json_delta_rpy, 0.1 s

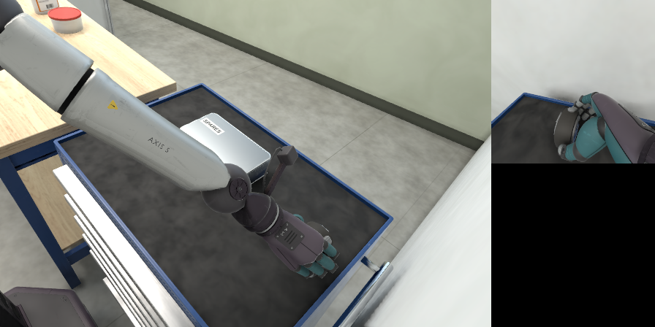R 540 629 40, 0 61 -79, 100 -1 0, 66, tips 15 6 124, 21 86 125, 4 88 125, -12 83 122, -28 84 109. Camera 649 261 573, -45 54 -71, 69 71 10

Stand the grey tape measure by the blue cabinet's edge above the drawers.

{"arm": {"grip": 0.51, "thumb": {"thumb_x": -0.1, "thumb_y": 3.7, "thumb_z": -1.8}, "index": {"index_x": 0.1, "index_y": -2.6, "index_z": -0.9}, "middle": {"middle_x": 0.0, "middle_y": -3.4, "middle_z": -0.9}, "ring": {"ring_x": 0.0, "ring_y": -1.6, "ring_z": 0.0}, "little": {"little_x": 0.1, "little_y": -1.1, "little_z": 0.1}}}
